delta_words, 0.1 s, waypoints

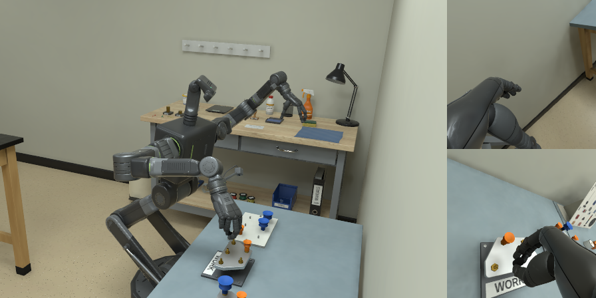R 52 673 1136, 0 100 1, 56 1 -83, 8, tips 15 34 124, 24 57 126, 6 57 125, -10 42 56, -22 41 51. L 383 508 2035, 0 100 0, -86 0 52, 96, tips 15 12 123, 21 -106 124, 4 -106 125, -13 -107 122, -28 -104 102. Base. Camera 1635, 1 32 95, 100 -4 0

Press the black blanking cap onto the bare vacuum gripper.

R left 7 down 10 near 26 tipnear 1 close 8t501508498i499495498m500496498r500500501l500500500 L right 0 B500500500
